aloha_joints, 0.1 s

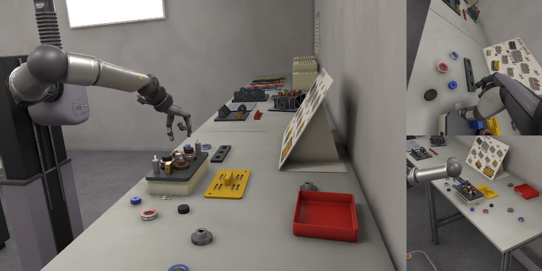R joints 110 41 64 115 -105 -40 38, 476 4 104, 0 0 -100, 71 70 0, 31, tips 12 9 105, 13 69 105, 5 36 62, -8 34 55. Torso joints 780. Base. Camera 845 -1004 380, -27 93 -25, 96 26 -8
[1.913, 0.716, 1.111, 2.005, -1.829, -0.701, 0.664, 0.38, 0.012, 0.009, 0.105, 0.013, 0.069, 0.105, 0.005, 0.036, 0.062, -0.008, 0.034, 0.055, 0.780, 0.000, 0.000, 0.000]

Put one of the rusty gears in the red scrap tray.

[1.955, 0.894, 1.068, 1.995, -1.642, -0.678, 0.344, 0.38, 0.012, 0.010, 0.105, 0.013, 0.069, 0.105, 0.005, 0.036, 0.062, -0.008, 0.034, 0.055, 0.779, 0.000, 0.000, 0.000]
